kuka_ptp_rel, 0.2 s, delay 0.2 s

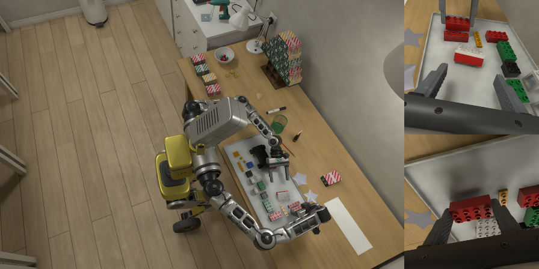R joints 87 62 -87 74 -72 89 -87, 481 -369 40, -6 34 -94, -99 -15 1, 63. L joints 77 9 -89 78 120 -35 130, 443 -191 52, -8 -87 -48, -100 10 0, 77. Torso joints 231. Base. Camera -115 -569 1454, 14 46 -88, 97 -24 2

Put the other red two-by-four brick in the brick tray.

R: PTP_REL {A1 -0.22, A2 -0.10, A3 -0.04, A4 -0.17, A5 0.00, A6 -0.21, A7 -0.15}
R: GRIP(52.9)
L: PTP_REL {A1 -0.11, A2 -0.56, A3 0.07, A4 -0.75, A5 0.04, A6 -0.14, A7 -0.22}
